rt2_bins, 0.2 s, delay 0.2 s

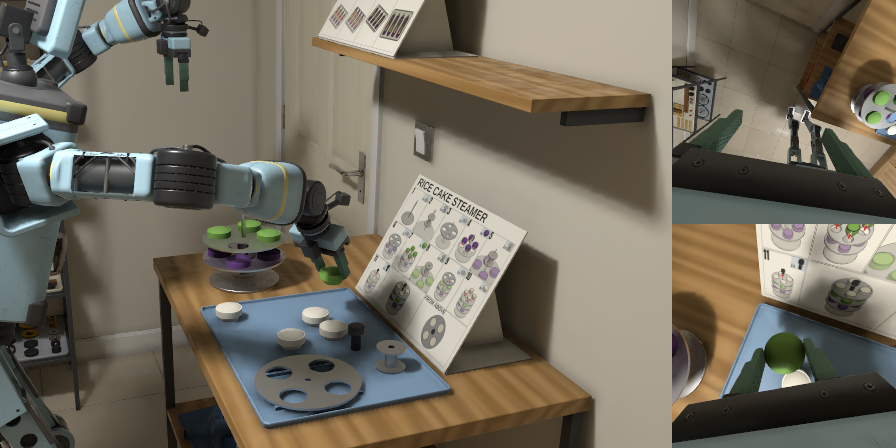R 589 -361 107, 45 21 -87, 43 -90 1, 53. L 481 309 403, 0 0 -100, 0 -100 0, 110. Base. Camera -163 -1718 725, 46 83 -32, 88 -48 2

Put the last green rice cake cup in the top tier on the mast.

0 108 160 142 128 129 140 140 128 128 128 128 128 128 0 128 128 128
